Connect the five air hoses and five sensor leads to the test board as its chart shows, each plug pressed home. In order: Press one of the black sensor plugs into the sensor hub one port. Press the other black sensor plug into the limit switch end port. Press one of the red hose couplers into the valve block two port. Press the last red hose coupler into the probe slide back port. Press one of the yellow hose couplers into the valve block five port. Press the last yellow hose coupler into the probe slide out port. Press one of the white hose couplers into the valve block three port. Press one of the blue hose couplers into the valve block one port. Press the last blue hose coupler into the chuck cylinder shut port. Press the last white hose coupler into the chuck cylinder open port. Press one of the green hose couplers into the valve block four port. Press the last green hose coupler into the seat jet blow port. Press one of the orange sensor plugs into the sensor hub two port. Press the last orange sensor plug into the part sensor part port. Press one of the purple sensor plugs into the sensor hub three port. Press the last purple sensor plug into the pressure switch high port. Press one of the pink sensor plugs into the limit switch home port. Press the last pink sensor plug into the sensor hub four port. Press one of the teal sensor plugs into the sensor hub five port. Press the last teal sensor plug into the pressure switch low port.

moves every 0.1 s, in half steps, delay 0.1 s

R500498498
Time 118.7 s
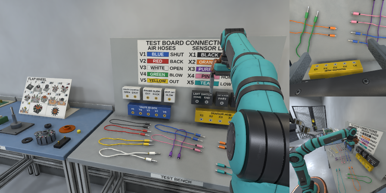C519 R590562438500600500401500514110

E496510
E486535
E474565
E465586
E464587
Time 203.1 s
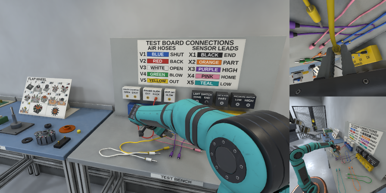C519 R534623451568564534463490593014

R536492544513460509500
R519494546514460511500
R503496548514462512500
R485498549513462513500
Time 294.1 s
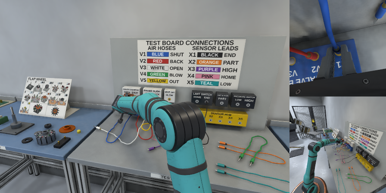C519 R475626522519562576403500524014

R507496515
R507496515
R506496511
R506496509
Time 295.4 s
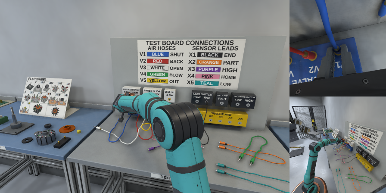C519 R476626525518562576403500524014

R504496499
hold
R504496499502500500500
hold
R504496497
hold
R503496495
hold
R503496493
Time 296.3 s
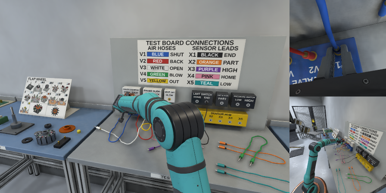C519 R476626525518561577403500523014

hold
R502496498
R504496497
hold
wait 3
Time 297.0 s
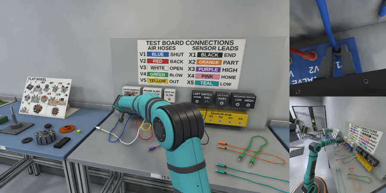C519 R476626525518561577403500523014

R504496497500502500514
R504496497500502500513
hold
hold
hold
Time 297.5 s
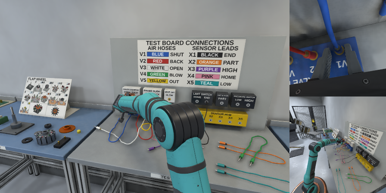C519 R476626525519562577403500524027

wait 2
R498492492
R497486484
R492478471
R492472459
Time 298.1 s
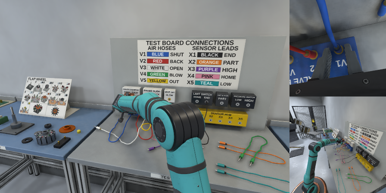C519 R476625524519562577403500524027

R490466451
R492466451
R495476466
hold
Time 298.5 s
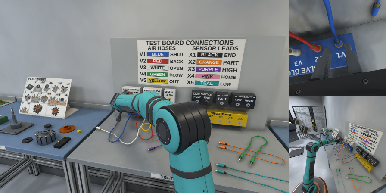C519 R474620516519561577403500524027

R501496496
hold
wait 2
R500496498
R487492498
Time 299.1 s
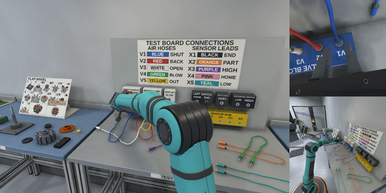C519 R474619515519562577403500524027

R471488498498500500500
R449488500494500499500
R436494505494498499500
R427506513496496501500
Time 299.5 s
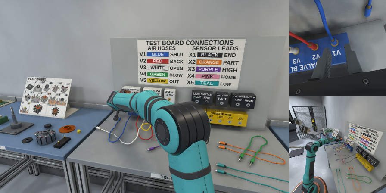C519 R468618515519563575403500524027

R429518522498496500504
R438536528500494500500
R449546532500494500497
R468550528
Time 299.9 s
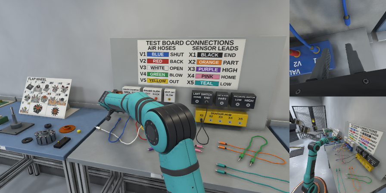C519 R456621518517564575402501522031

R482542525
R493534521
R499524516
R502514510
